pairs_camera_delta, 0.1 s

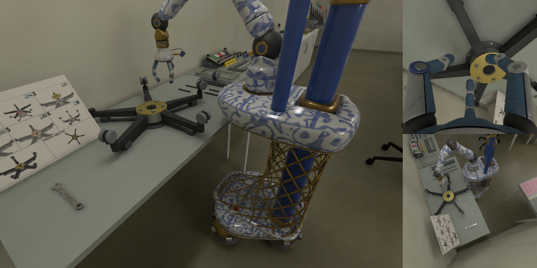R -176 -283 1014, 3 83 56, -38 53 -76, 66, tips 0 -41 147, 35 21 147, -36 21 146. Base. Camera 1296, -3 -83 -56

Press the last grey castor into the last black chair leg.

position x=+32 y=-24 z=+39 rotation rx=+0.6 ry=+12.5 rz=+8.0 grip=-1 thumb thumb_x=+0 thumb_y=-1 thumb_z=+0 index index_x=+1 index_y=+1 index_z=+0 middle middle_x=+0 middle_y=+0 middle_z=+0 | base forward=+0 left=+0 turn_left=+0.0
